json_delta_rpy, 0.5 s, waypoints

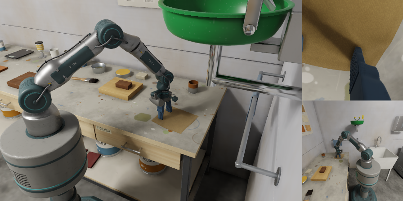R 486 -383 873, -12 2 -99, -98 18 13, 75. Camera -493 -838 1668, 75 39 -53, 45 -89 -2

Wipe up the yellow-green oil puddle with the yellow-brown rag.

{"arm": {"position": {"x": -45.7, "y": 58.0, "z": -2.3}, "rotation": {"roll": 0.7, "pitch": 1.0, "yaw": 14.8}, "grip": 0.83}}
